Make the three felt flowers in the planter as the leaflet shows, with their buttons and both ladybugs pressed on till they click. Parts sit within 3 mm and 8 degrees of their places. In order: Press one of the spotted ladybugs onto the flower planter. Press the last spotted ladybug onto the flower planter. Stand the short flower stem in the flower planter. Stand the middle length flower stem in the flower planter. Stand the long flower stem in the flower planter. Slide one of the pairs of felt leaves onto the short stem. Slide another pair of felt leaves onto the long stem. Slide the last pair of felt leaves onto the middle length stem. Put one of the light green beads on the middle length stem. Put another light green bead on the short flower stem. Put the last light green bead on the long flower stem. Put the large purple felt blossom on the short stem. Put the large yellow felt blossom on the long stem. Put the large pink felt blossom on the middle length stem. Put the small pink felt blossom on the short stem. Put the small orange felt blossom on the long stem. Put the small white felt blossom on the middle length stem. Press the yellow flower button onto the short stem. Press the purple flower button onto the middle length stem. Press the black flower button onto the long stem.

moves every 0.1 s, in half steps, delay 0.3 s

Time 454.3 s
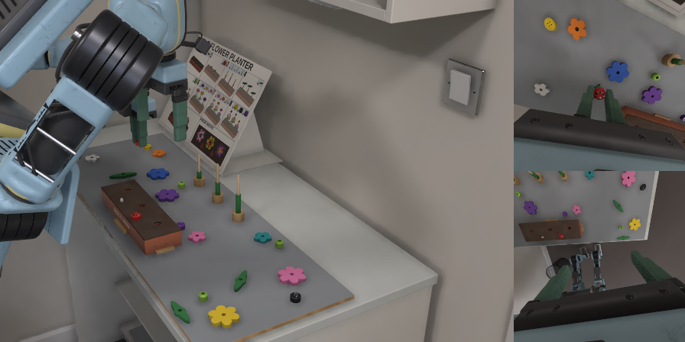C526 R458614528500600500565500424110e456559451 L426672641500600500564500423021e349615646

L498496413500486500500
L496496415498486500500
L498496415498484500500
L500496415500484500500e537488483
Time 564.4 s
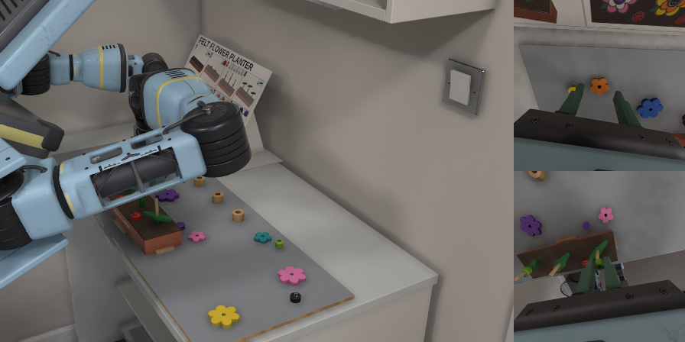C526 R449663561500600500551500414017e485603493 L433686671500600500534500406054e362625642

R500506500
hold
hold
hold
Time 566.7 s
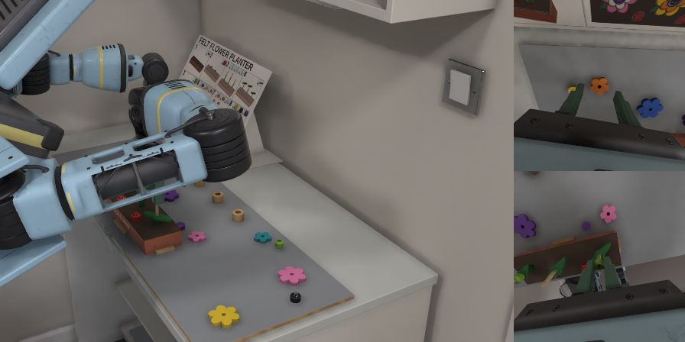C526 R448669561500600500551500414017e485606494 L433686671500600500534500406054e362625642

R500518500
R500516502
R500512502
R500510500
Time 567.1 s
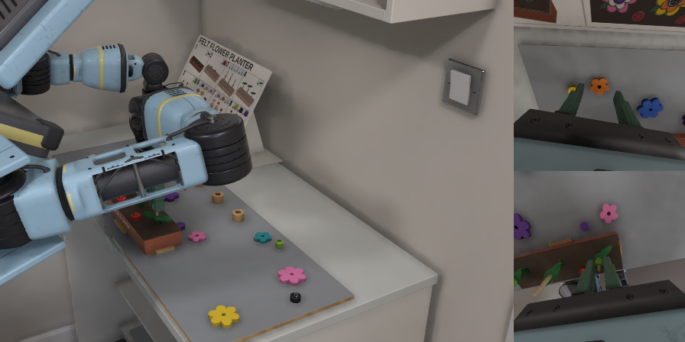C526 R448674561500600500551500414017e486608495 L433686671500600500534500406054e362625641

R500508500
R500506500
hold
hold
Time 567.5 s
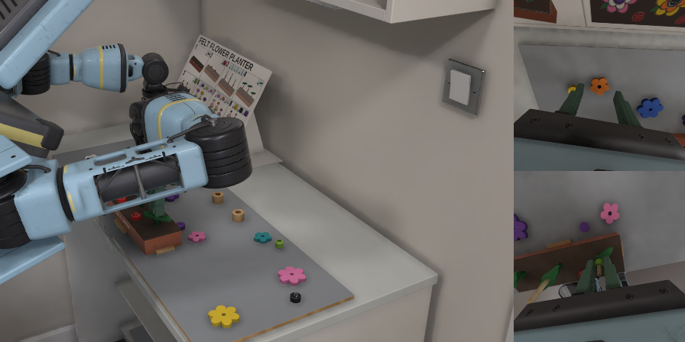C526 R448676561500600500551500414017e486610495 L433686671500600500534500406054e362624641

hold
R500500500500500500517
hold
hold
hold
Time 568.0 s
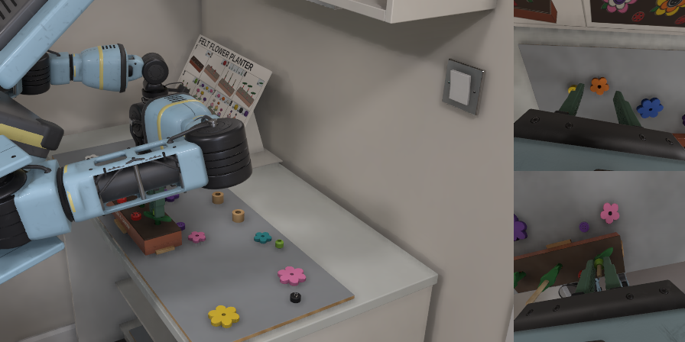C526 R448677561500600500551500414017e486610495 L433686671500600500534500406054e362624641

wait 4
R500486500
R500470500
R498448500
R504434499e495462489
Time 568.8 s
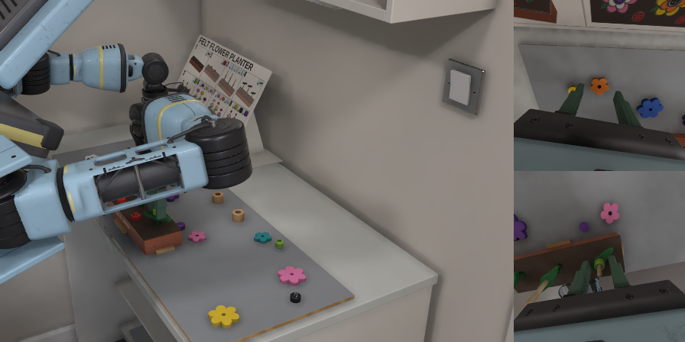C526 R448677561500600500551500414034e486610495 L433686671500600500534500406054e362624641

R527442496500506500500
R553456493500514500500
R576484490500520500500
R588502492500524500500
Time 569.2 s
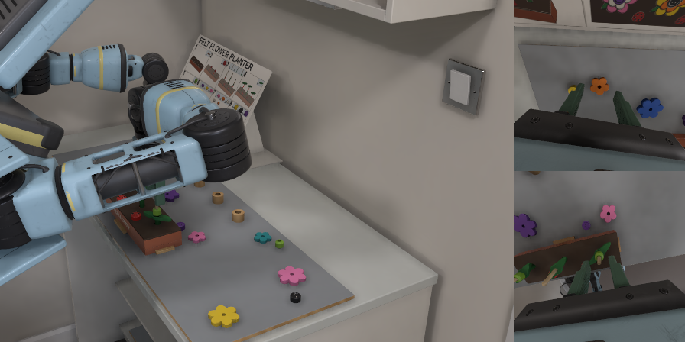C526 R448667561500600500551500414034e485605494 L433686671500600500534500406054e362624641

R592514492500526500500
R594514495500524500500
R592514492500524500500
R592514491500524500500e504510482
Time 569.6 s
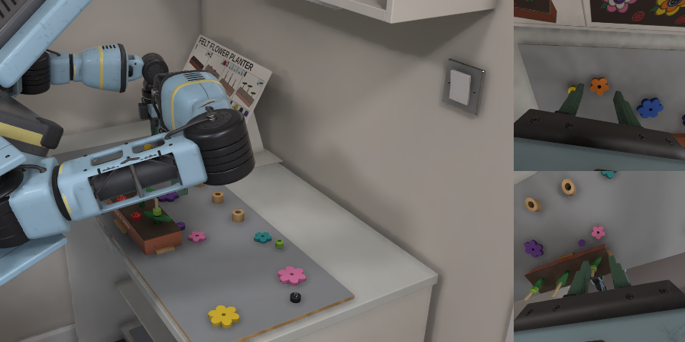C526 R463662560500600500538500408034e487604486 L433686671500600500534500406054e362624641

R590514490500524498500
R590514492500524498500
R592516492500526500500 L500500500
R590518492500524500500
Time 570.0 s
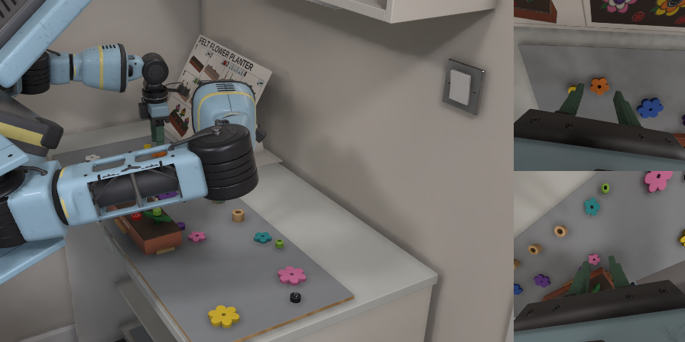C526 R483665558499600500521500402034e488608481 L433686671500600500534500406054e362624641

R582528493500522498500
R568540493500518498500
R543548496500512498500
R520548499
